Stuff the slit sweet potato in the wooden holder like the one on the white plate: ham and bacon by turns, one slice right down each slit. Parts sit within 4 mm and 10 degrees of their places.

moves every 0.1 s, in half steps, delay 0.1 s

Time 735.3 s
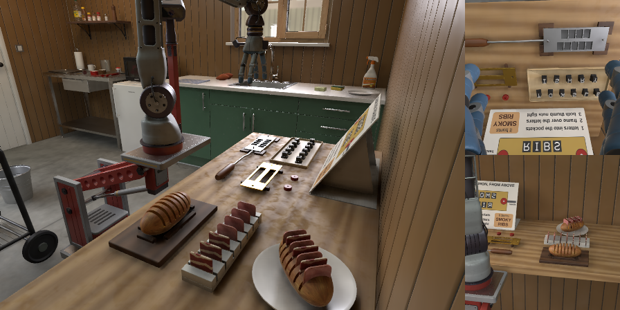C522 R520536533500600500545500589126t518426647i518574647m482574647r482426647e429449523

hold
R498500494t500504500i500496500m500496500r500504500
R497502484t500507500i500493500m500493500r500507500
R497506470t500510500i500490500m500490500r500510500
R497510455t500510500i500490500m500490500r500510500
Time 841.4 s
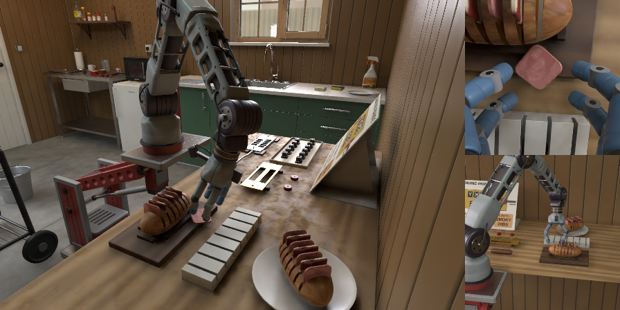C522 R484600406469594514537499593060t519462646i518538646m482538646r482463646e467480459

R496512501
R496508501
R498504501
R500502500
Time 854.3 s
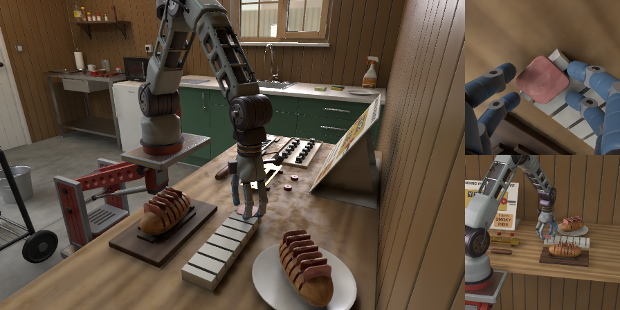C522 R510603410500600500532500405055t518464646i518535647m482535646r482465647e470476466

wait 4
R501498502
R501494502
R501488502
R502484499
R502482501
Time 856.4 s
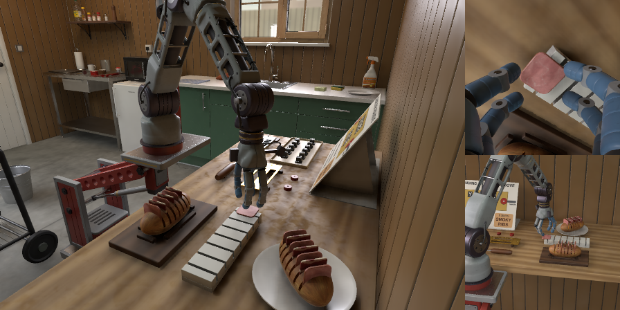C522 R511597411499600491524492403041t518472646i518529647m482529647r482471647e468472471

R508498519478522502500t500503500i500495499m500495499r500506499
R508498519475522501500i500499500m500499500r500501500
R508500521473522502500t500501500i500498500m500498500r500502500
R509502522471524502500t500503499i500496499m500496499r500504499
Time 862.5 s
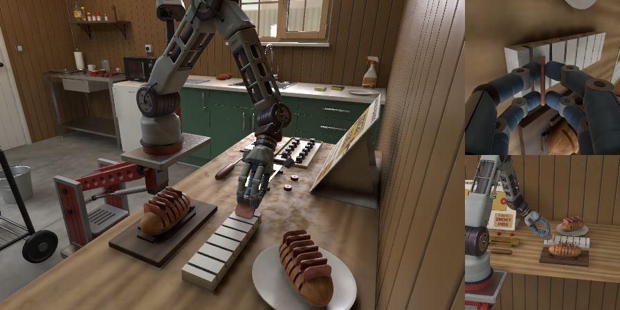C522 R511599410470571436470429436001t518492648i518510648m482509648r482492648e486476481

Rt500507496i500488494m500489494r500510494
hold
Ri500490495m500491496
hold
hold
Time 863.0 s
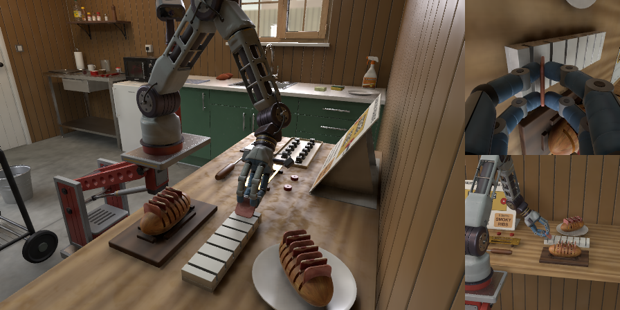C522 R510599411470571436470429436000t518492647i518508647m482508646r482492646e486476481

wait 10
R500496500
R500494500
R500490500
R500486500
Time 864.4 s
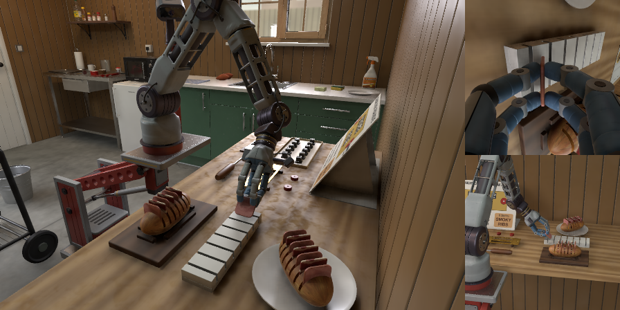C522 R510598411470571436470429436000t518493647i518508647m482508646r482492646e486476482

R500480500503500497500
R500476500507500496500
R498472499511502495500
R496470499513502494500
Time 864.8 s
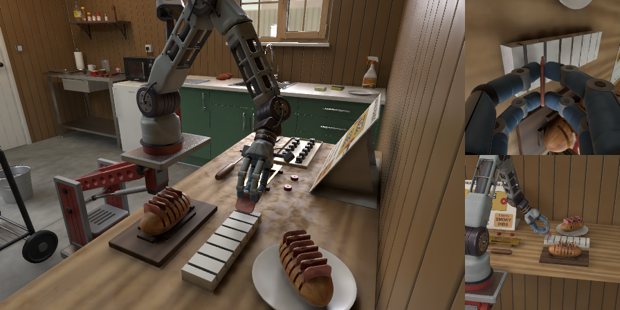C522 R510595411471573438469431434000t518493647i518508647m482508646r482492646e483473483

R494468500515500494500
R492464500516500491500
R485464498518500491500
R477466499518500491500
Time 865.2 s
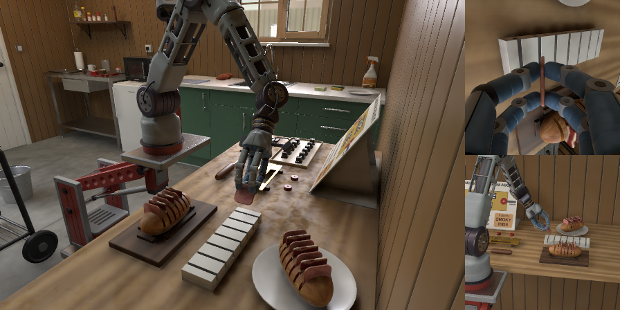C522 R509588411474580446465440428000t518493647i518508647m482508646r482492646e476468485

R470472498518500491500
R466476499520502490500
R463484501521502492500
R463488501521500492500
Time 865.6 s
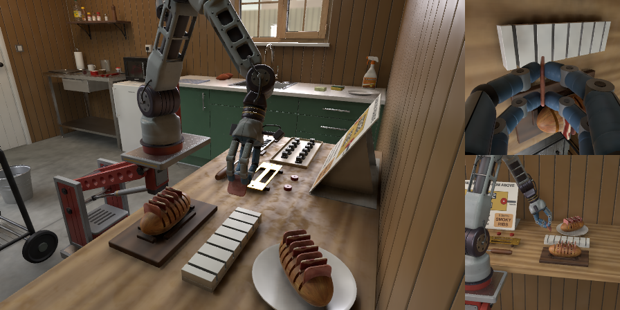C522 R504583411480588457461453421000t518492647i518508647m482508646r482492646e466463486

R461492501520500490500
R459494502520502490500
R457496502520502490500
R456496500520500490500
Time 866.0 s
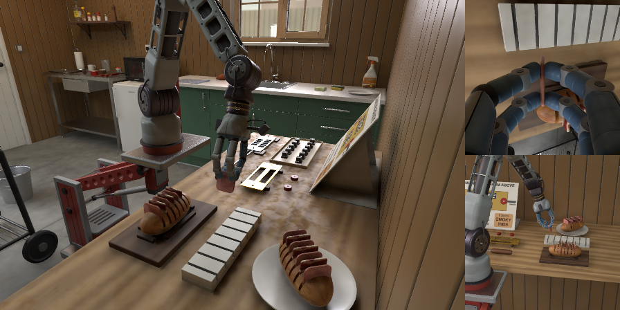C522 R496581412486594470458467415000t518492647i518508646m482508646r482492646e459460486

R456494500520500490500
R458496500521500492500
R459494502519500492500
R459494502516500491500
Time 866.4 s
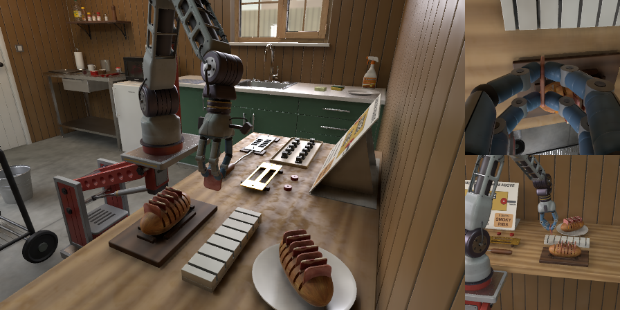C522 R487580412492598484456483412000t518492647i518508646m482508646r482492646e453459485

R457492502514500492500
R456494500515500494500
R457492502513502496500
R459492502510502497500t500507496r500509496
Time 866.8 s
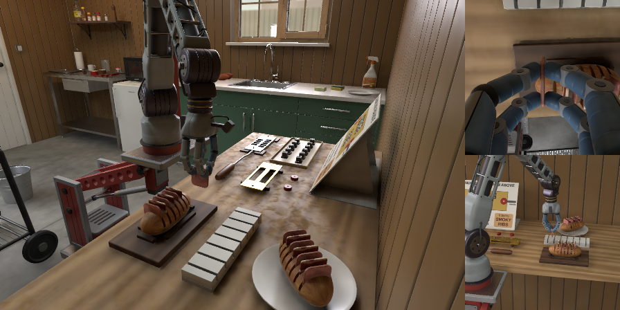C522 R478579413498600495456495411000t518492647i518508646m482508646r482492646e447458484

R461494501506500498500
R463496501
R467500501
R471506502
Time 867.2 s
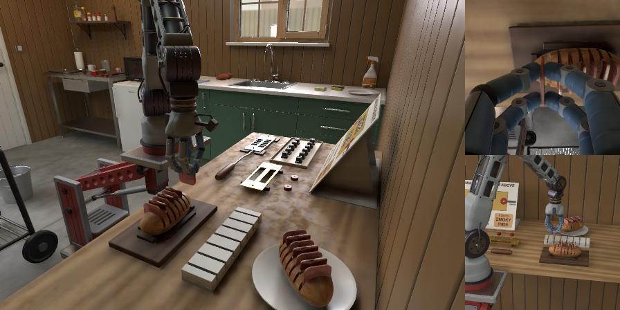C522 R470577413500600500455500411000t518492646i518508646m482508646r482492646e443458484

R480516502
R488520501
R494520500
R496516499
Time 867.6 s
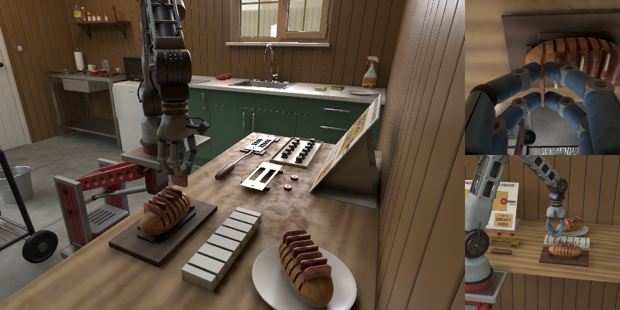C522 R466580414500600500455500411000t518492646i518508646m482508646r482492646e442458483

R498510501
R500506500
R500504500
hold
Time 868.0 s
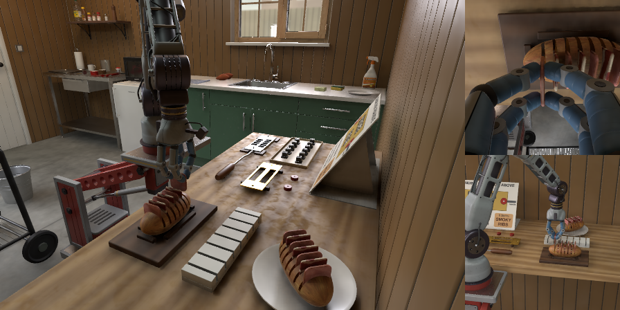C522 R465582414500600500455500411000t518492646i518508646m482508646r482492646e442458482

hold
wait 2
R498502499
R498504499
R500506500
